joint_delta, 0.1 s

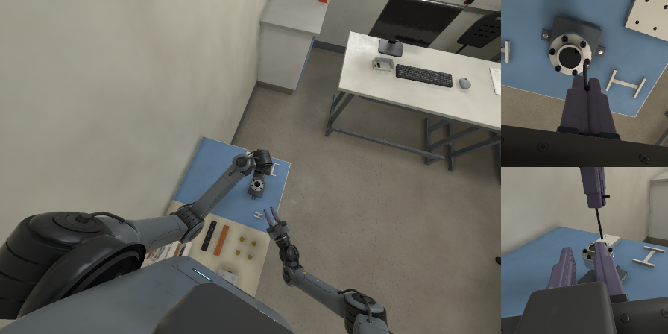R joints 21 25 -118 64 68 18 55, 309 -20 181, 61 79 0, 79 -61 0, 24. L joints 6 -4 -12 86 -35 -94 -27, 438 98 200, 0 0 -100, 96 27 0, 4. Torso joints 727. Base. Camera 207 25 1013, 29 16 -94, 47 -88 0

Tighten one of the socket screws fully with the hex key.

L469496494547527480546496 B500500500
